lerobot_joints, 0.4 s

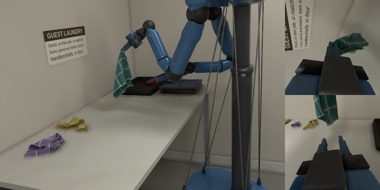R joints -39 -30 125 -34 -24 36, 409 -18 175, 88 41 -25, 42 -91 0, 40. L joints -24 23 130 -20 -101 -70, 583 77 383, 81 1 -59, -58 -17 -80, 2. Torso joints 728. Base. Camera -262 1768 601, 39 -88 -27, -92 -38 -8
{"right_j1.pos": -38.8, "right_j2.pos": -29.9, "right_j3.pos": 125.2, "right_j4.pos": -34.4, "right_j5.pos": -24.4, "right_j6.pos": 35.5, "right_grip.pos": 43, "left_j1.pos": -23.5, "left_j2.pos": 22.5, "left_j3.pos": 130.1, "left_j4.pos": -19.7, "left_j5.pos": -100.8, "left_j6.pos": -69.8, "left_grip.pos": 3, "t1.pos": 728.0, "forward.pos": 0.0, "left.pos": 0.0, "turn_left.pos": 0.0}

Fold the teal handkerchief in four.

{"right_j1.pos": -26.8, "right_j2.pos": -30.5, "right_j3.pos": 125.0, "right_j4.pos": 9.6, "right_j5.pos": -19.5, "right_j6.pos": -9.8, "right_grip.pos": 43, "left_j1.pos": -20.2, "left_j2.pos": 21.6, "left_j3.pos": 131.4, "left_j4.pos": -11.7, "left_j5.pos": -100.0, "left_j6.pos": -74.4, "left_grip.pos": 0, "t1.pos": 728.0, "forward.pos": -0.1, "left.pos": 0.2, "turn_left.pos": 0.0}
